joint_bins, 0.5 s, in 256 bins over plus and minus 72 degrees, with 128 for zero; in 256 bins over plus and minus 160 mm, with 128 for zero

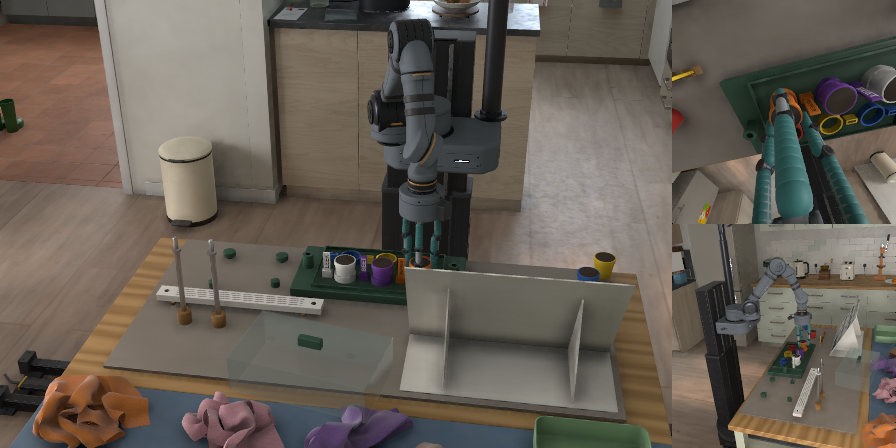R joints 26 -46 31 125 -7 28 -18, 489 36 84, 0 1 -100, 50 -87 0, 49. Torso joints 830. Base. Camera 2207 186 1141, -86 -17 -48, -19 98 -2

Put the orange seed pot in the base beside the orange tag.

128 128 131 128 129 124 129 92 128 128 128 128
